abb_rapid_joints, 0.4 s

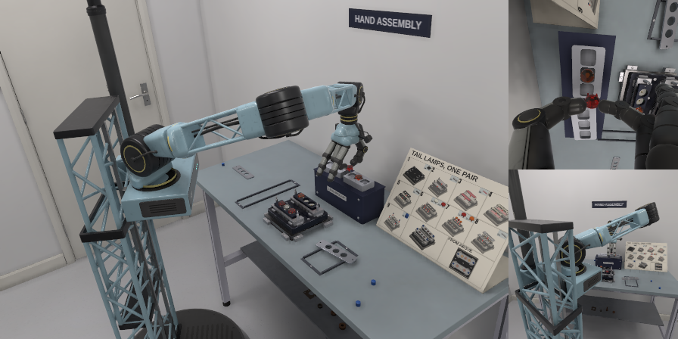R joints 34 70 78 99 -71 77 -149, 729 144 183, -1 -1 -100, -87 -49 1, 18, tips 0 -23 158, 30 111 168, 0 18 160, -30 111 168. Torso joints 603. Base. Camera 405 -1268 936, -1 89 -46, 99 -4 -10
MoveAbsJ [33.8,69.9,78.4,99.0,-71.1,76.7,-148.9], vmax, fine, tool0;
g_MoveTo 18.0;
Set_thumb [0.0,-23.3,157.7];
Set_index [30.3,110.9,167.6];
Set_middle [0.0,17.9,159.8];
Set_ring [-30.3,110.7,167.8];
Set_torso [603.5];
Set_base [0.0,0.0,0.0];

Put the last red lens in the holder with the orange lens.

MoveAbsJ [38.8,68.5,78.9,111.3,-72.4,73.3,-141.6], vmax, fine, tool0;
g_MoveTo 3.2;
Set_thumb [0.0,-21.4,156.8];
Set_index [30.3,111.4,167.0];
Set_middle [0.0,15.6,158.8];
Set_ring [-30.3,110.3,168.0];
Set_base [0.1,0.0,0.0];
